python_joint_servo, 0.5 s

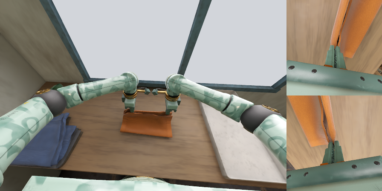R joints 63 26 -74 89 102 -113 7, 459 -119 878, -8 0 -100, 100 -1 -8, 4. L joints 68 21 -81 85 103 -108 6, 464 85 877, -8 0 -100, -100 1 8, 3. Torso joints 370. Base. Head 3 50. Camera 132 4 1402, 64 3 -77, 5 -100 0
right.servo_j([1.098, 0.452, -1.289, 1.561, 1.781, -1.978, 0.129])
right.gripper.move(0.004)
left.servo_j([1.183, 0.367, -1.408, 1.481, 1.794, -1.879, 0.103])
left.gripper.move(0.003)
torso.move(0.370)
base.move(0.000, 0.000, 0.000)
head.move(0.051, 0.871)

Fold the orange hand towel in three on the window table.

right.servo_j([1.217, 0.578, -1.343, 1.947, 1.851, -2.056, 0.436])
right.gripper.move(0.000)
left.servo_j([1.324, 0.481, -1.461, 1.887, 1.850, -1.963, 0.440])
left.gripper.move(0.000)
